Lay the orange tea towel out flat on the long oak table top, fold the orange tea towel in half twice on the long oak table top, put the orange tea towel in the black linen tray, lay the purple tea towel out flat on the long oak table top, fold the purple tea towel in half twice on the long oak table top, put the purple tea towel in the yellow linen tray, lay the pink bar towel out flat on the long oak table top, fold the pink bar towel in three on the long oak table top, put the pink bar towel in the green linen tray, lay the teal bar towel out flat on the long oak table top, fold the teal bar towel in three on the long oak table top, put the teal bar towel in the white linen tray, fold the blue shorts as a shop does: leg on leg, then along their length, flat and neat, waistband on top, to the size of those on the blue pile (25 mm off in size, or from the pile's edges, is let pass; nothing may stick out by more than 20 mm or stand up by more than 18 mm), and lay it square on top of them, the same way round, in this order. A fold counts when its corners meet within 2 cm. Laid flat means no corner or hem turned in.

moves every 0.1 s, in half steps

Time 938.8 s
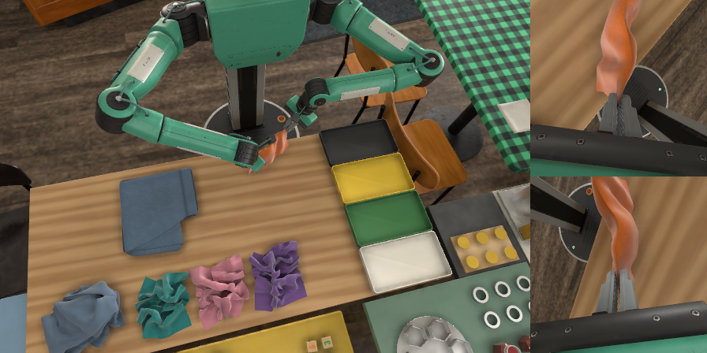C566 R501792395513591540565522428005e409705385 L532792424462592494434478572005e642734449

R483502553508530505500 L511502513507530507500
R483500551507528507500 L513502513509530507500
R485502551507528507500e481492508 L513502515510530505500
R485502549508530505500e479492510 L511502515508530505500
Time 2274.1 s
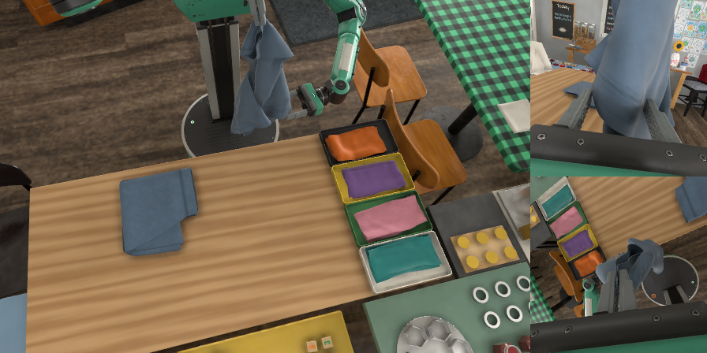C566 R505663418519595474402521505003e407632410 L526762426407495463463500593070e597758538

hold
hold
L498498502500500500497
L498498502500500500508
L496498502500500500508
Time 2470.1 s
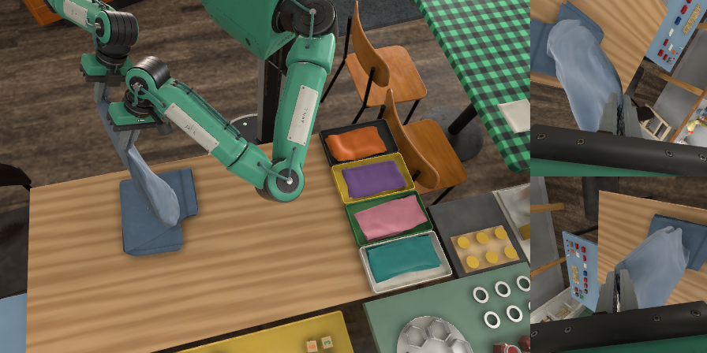C566 R400701388455585471572553545005e365682469 L421702355456585472428447455005e517700332

hold
hold
hold
hold
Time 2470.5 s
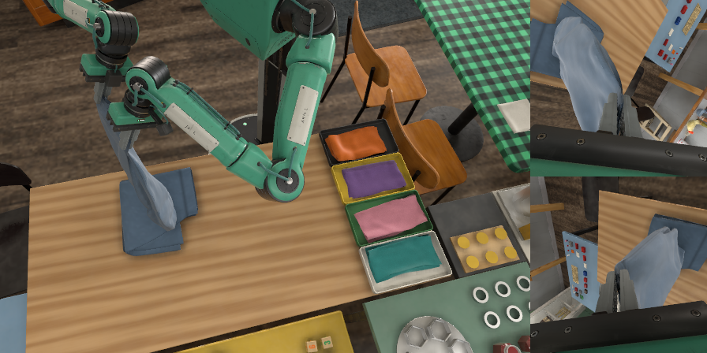C566 R400701388455585471572553545005e365682469 L421702355456585472428447455005e517700332

hold
hold
hold
hold
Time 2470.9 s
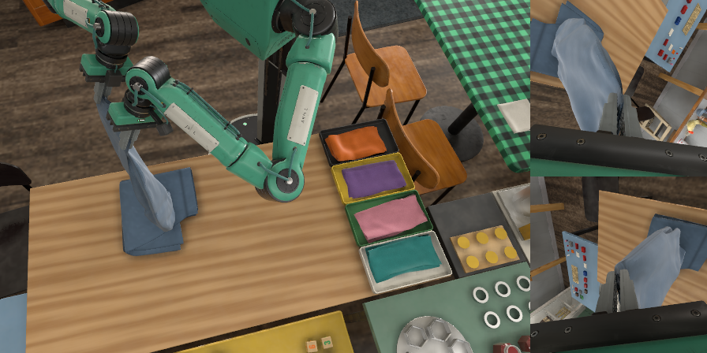C566 R400701388455585471572553545005e365682469 L421702355456585472428447455005e517700332

hold
hold
hold
hold
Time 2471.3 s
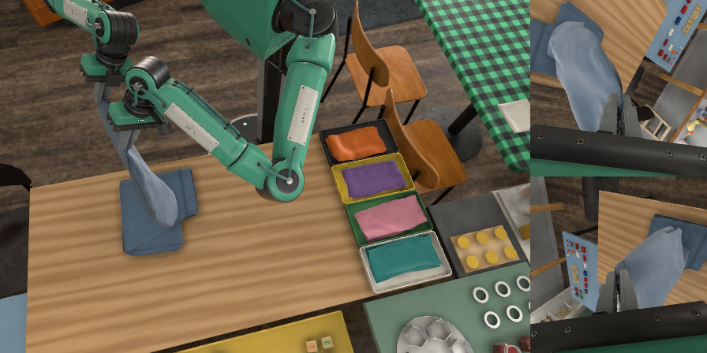C566 R400701388455585471572553545005e365682469 L421702355456585472428447455005e517700332

hold
hold
hold
hold
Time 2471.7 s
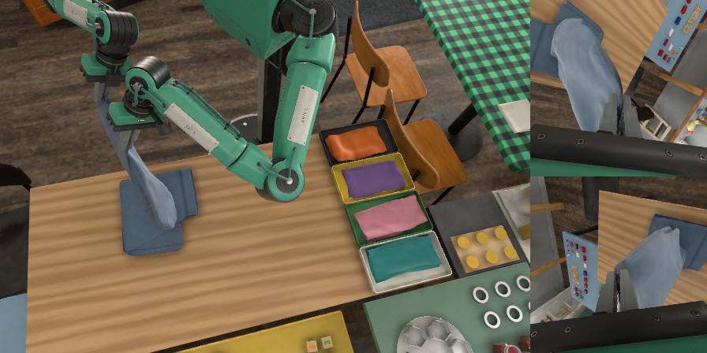C566 R400701388455585471572553545005e365682469 L421702355456585472428447455005e517700332

hold
hold
hold
R504498504 L504498502
R520498506500504500500e503486490 L514498503500504500500
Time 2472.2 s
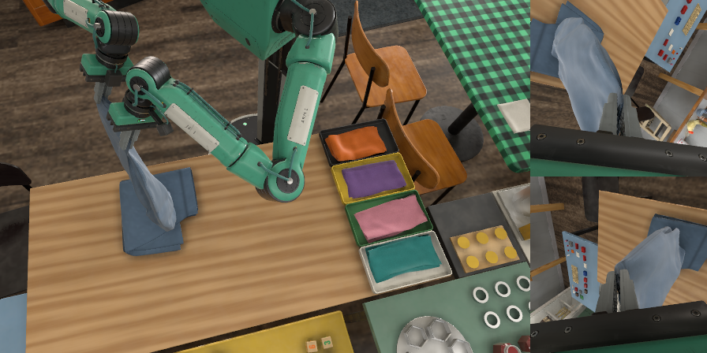C566 R400701388455585472572553545005e365682469 L421702355455585472428447455005e517700332

R535498508500508498500e506470482 L526496505500508498500
R545498508500510498500e508464479 L532496503500510498500
R545498508500510498500e510462477 L534498503500510498500
R545498510500510498500e510460477 L534498505500510498500
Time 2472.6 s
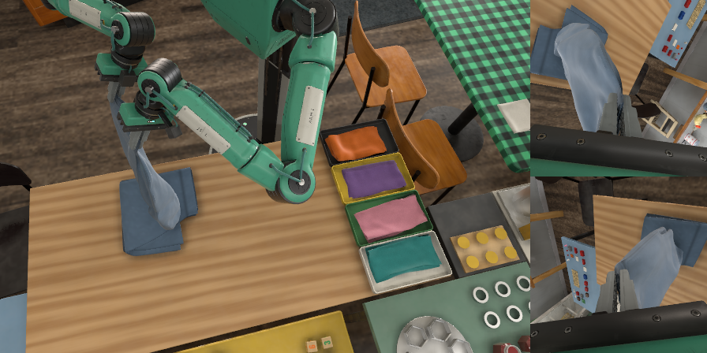C566 R410701390454585475575552540005e367675465 L428702355455586475424448460005e523699331

R541498510500510496500e512460477 L532496505500510498500
R541498510502510496500e514458475 L530496505502510498500e516500500
R541498512502510498500e516458476 L530496505502510498500e528502497
R543498512500510498500e518458476 L530498505500510498500
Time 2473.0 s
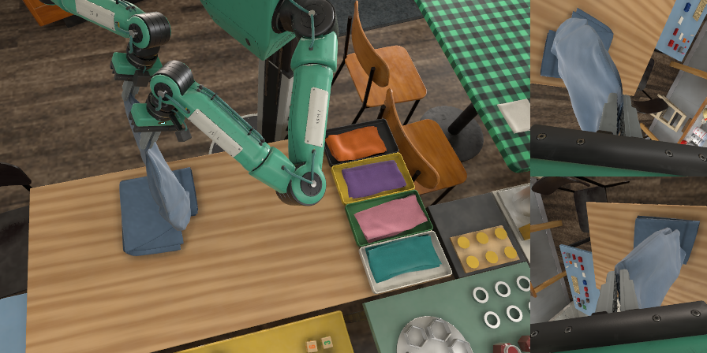C566 R418701391454586479579551535005e370666459 L434701356454586480421450465005e530700330

R543496512500510496500e518456480 L530496503500510498500
R543498512500510496500e520458480 L530500505500510498500
R541498512500510498500e520458480 L530496505500510498500
R541496512500510498500e524454478 L529494507500510498500
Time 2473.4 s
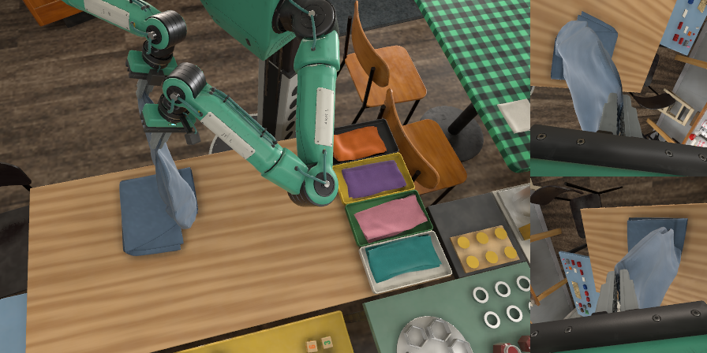C566 R427701393454587483582549529005e375656454 L440701356454587483418451470005e537700329

R541498512500510498500e526456478 L531496507500510498500
R541498510500510498500e528456481 L531498507500512498500
R541496510500510496500e530454481 L531496507500510498500
R541498512502510496500e532454483 L531496507500510498500
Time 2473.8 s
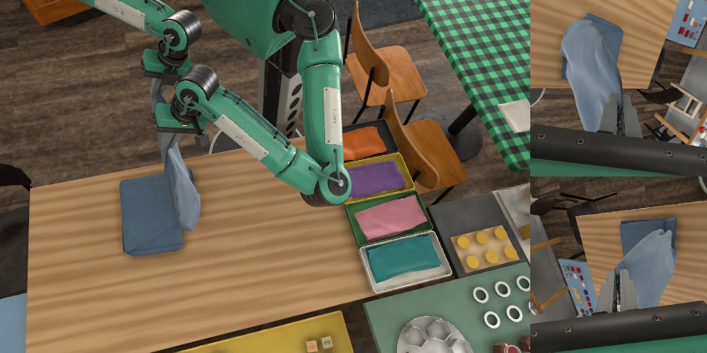C566 R436701394454588487585548523005e381646450 L447701356454588487415452476005e544699329

R537498512500510498500e532456483 L527496507500510498500
R523500508500506498500e519476490 L518498506
L506496505
hold
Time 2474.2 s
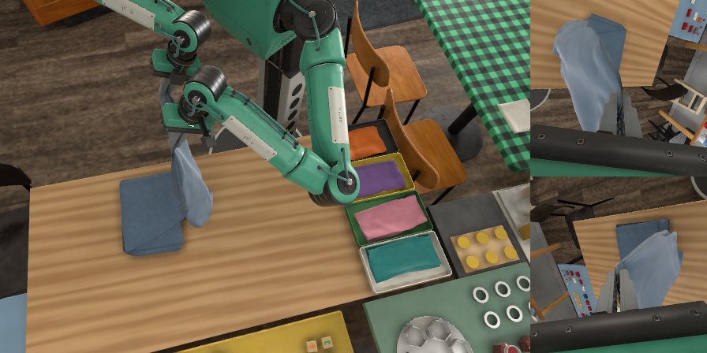C566 R441701395454588489586547521005e386639447 L451701357454588489414453479005e548698329

hold
hold
R504496504
hold
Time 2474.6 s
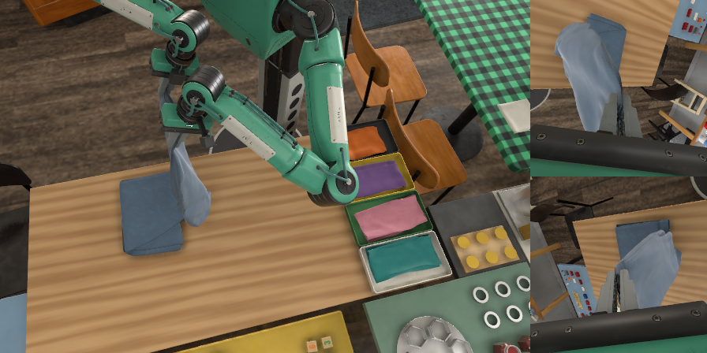C566 R440701395455588489586547521005e386639447 L450701357454588489414453479005e548698329

R503496506
hold
hold
hold
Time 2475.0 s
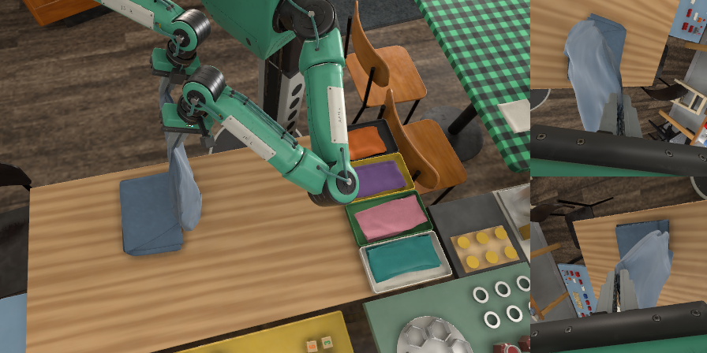C566 R440701396455588489586547521005e386639447 L450701357454588489414453479005e548698329

hold
hold
hold
hold
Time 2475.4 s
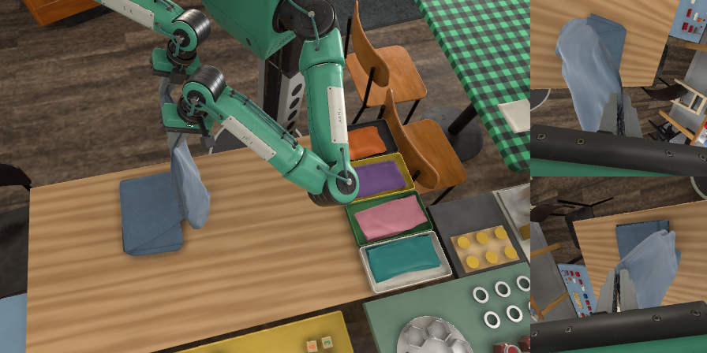C566 R441701395455588489586547521005e386639447 L450701357454588489414453479005e548698329

hold
hold
hold
hold
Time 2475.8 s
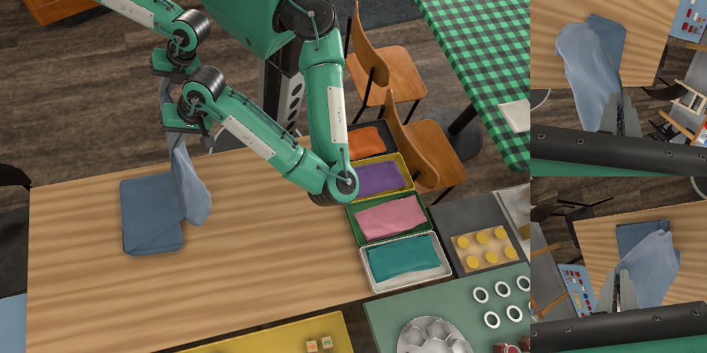C566 R441701396455588489586547521005e386639447 L450701357454588489414453479005e548698329

hold
hold
hold
hold
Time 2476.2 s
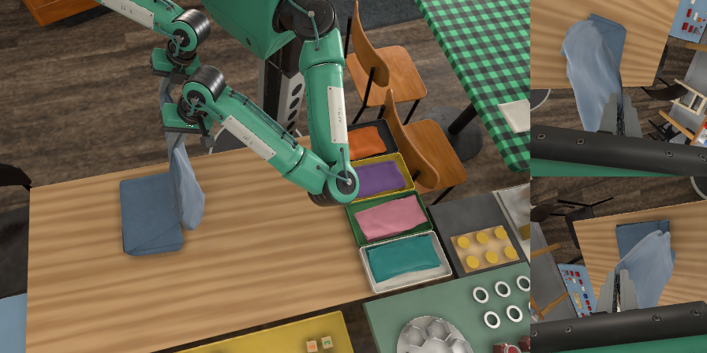C566 R441701395455588489586547521005e386639447 L450701357454588489414453479005e548698329

hold
hold
hold
hold
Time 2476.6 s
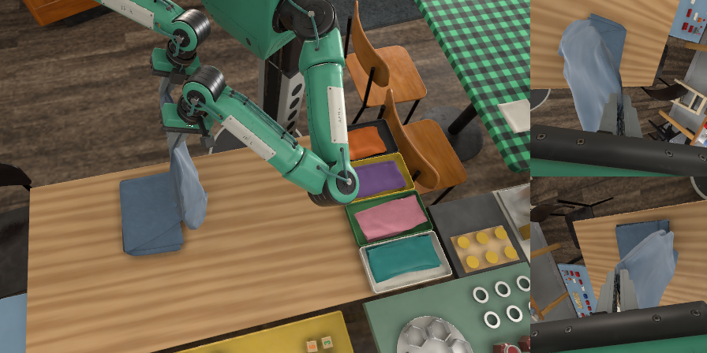C566 R441701395455588489586547521005e386639447 L450701357454588489414453479005e548698329

hold
hold
hold
hold
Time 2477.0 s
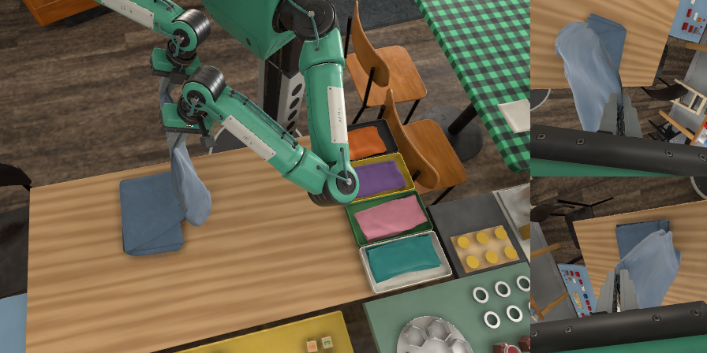C566 R441701395455588489586547521005e386639447 L450701357454588489414453479005e548698329

hold
hold
hold
hold
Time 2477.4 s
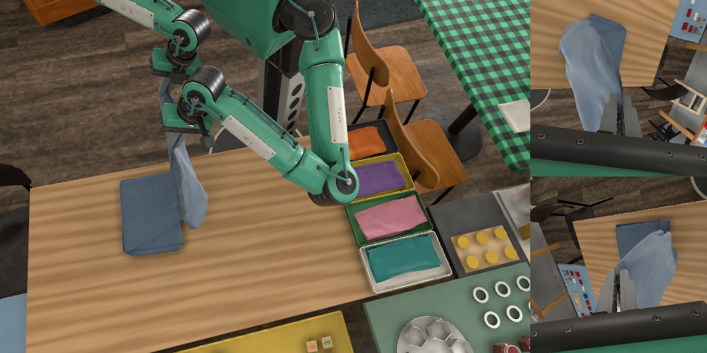C566 R441701395455588489586547521005e386639447 L450701357454588489414453479005e548698329

hold
hold
hold
hold
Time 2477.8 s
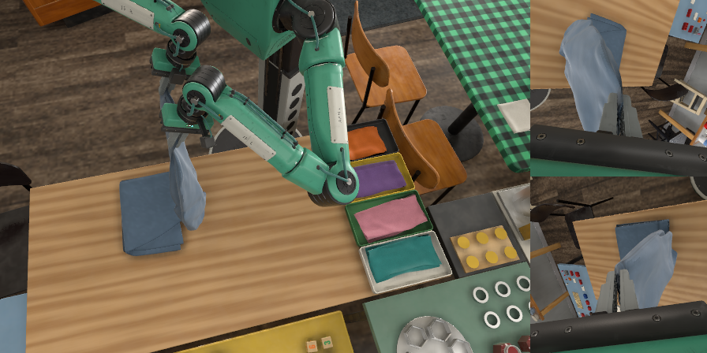C566 R441701395455588489586547521005e386639447 L450701357454588489414453479005e548698329

hold
hold
hold
hold
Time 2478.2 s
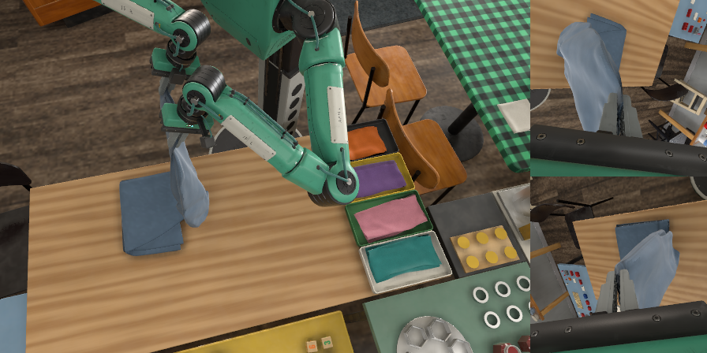C566 R441701395455588489586547521005e386639447 L450701357454588489414453479005e548698329

hold
hold
hold
hold
